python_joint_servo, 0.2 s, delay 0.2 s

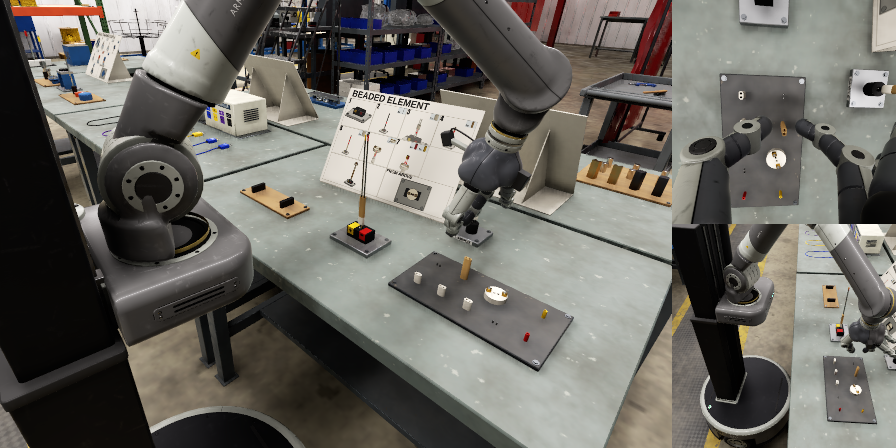R joints 15 28 -16 102 7 70 -70, 565 -181 136, 4 27 -96, 99 8 6, 26, tips 0 -26 175, 30 125 157, 0 24 178, -30 123 159. Torso joints 710. Camera -52 -535 504, 56 66 -50, 77 -64 2
arm.servo_j([0.270, 0.482, -0.279, 1.781, 0.122, 1.218, -1.220])
arm.gripper.move(0.026)
arm.move_thumb(0.000, -0.026, 0.175)
arm.move_index(0.030, 0.125, 0.157)
arm.move_middle(0.000, 0.024, 0.178)
arm.move_ring(-0.030, 0.123, 0.159)
torso.move(0.710)

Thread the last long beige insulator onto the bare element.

arm.servo_j([0.330, 0.607, -0.255, 1.739, 0.190, 1.132, -1.269])
arm.gripper.move(0.027)
arm.move_index(0.030, 0.124, 0.158)
arm.move_ring(-0.030, 0.125, 0.157)
